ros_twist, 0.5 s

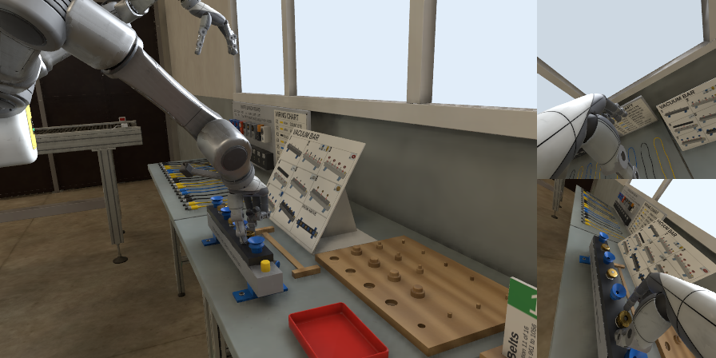R 474 -525 95, 1 0 -100, 79 62 0, 21, tips 14 24 134, 17 77 136, 7 46 80, -10 43 71. L 674 -29 506, 0 0 -100, -100 0 0, 104, tips 9 10 133, 25 -112 135, 6 -113 135, -11 -113 131. Camera 85 -1242 415, 51 82 -24, 84 -54 -5

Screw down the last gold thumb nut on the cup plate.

right_twist: {linear: {x: 0.001, y: 0.000, z: 0.000}, angular: {x: 0.00, y: 0.00, z: 0.00}}
right_gripper: {position: 0.000}
right_thumb: {thumb_x: 0.002, thumb_y: 0.021, thumb_z: -0.005}
right_index: {index_x: 0.003, index_y: -0.026, index_z: -0.005}
right_middle: {middle_x: 0.000, middle_y: 0.001, middle_z: -0.006}
right_ring: {ring_x: 0.000, ring_y: 0.001, ring_z: -0.005}
left_twist: {linear: {x: 0.000, y: 0.000, z: 0.000}, angular: {x: 0.00, y: 0.00, z: 0.00}}
left_gripper: {position: 0.104}
left_thumb: {thumb_x: 0.000, thumb_y: 0.000, thumb_z: 0.000}
left_index: {index_x: 0.000, index_y: 0.000, index_z: 0.000}
left_middle: {middle_x: 0.000, middle_y: 0.000, middle_z: 0.000}
left_ring: {ring_x: 0.000, ring_y: 0.000, ring_z: 0.000}
